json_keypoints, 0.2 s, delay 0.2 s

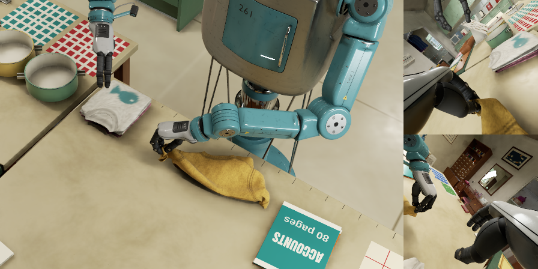R 451 -258 1003, 28 20 -94, 77 54 34, 52, tips 15 13 125, 21 80 126, 4 80 125. L 462 -63 863, 11 -22 -97, -46 85 -25, 0, tips 14 -37 125, 22 -49 125, 8 -50 125. Base. Camera 1328 477 2166, -57 -29 -77, -54 84 9
{"right": {"points": [417.2, -282.0, 1115.9, 423.2, -278.0, 990.8, 478.5, -238.7, 1015.6], "thumb": [15.1, 13.1, 124.8], "index": [21.2, 80.2, 125.7], "middle": [3.9, 80.4, 125.5]}, "left": {"points": [448.5, -36.2, 979.6, 457.6, -54.6, 861.0, 466.8, -71.6, 866.0], "thumb": [14.3, -37.3, 124.8], "index": [22.1, -48.6, 125.1], "middle": [8.1, -49.6, 125.2]}, "base": [0.0, 0.0, 0.000]}

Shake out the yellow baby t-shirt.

{"right": {"points": [416.8, -282.4, 1116.2, 423.1, -278.3, 991.1, 478.5, -239.0, 1016.1], "thumb": [15.3, 13.2, 124.8], "index": [21.2, 79.7, 125.6], "middle": [4.2, 80.9, 125.3]}, "left": {"points": [459.7, -82.2, 943.2, 464.2, -89.9, 823.1, 473.5, -107.3, 826.2], "thumb": [19.4, -71.5, 107.8], "index": [17.8, -26.7, 113.1], "middle": [4.5, -38.2, 118.8]}}
